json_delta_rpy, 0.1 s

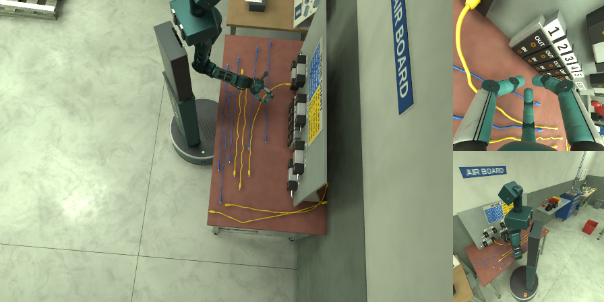R 356 -263 148, 52 -65 -56, -51 -76 41, 16, tips 0 -16 152, 14 8 152, -14 8 153. Base. Camera -346 -1001 2122, 15 26 -95, 90 -43 3

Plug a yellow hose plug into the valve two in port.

{"arm": {"position": {"x": -15.1, "y": -13.7, "z": 0.2}, "rotation": {"roll": 0.0, "pitch": 0.3, "yaw": -3.6}}}
